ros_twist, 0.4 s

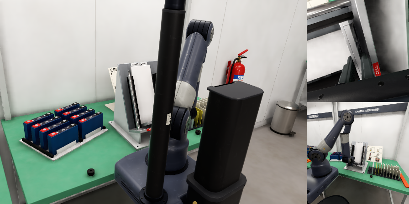R 356 -197 113, 82 -2 -57, -57 1 -82, 14. Base. Camera -506 548 704, 71 -58 -40, -60 -80 8

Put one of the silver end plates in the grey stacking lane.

twist: {linear: {x: 0.000, y: 0.000, z: -0.002}, angular: {x: 0.00, y: 0.00, z: 0.00}}
gripper: {position: 0.028}
cmd_vel: {linear: {x: 0.000, y: 0.000}, angular: {z: 0.000}}
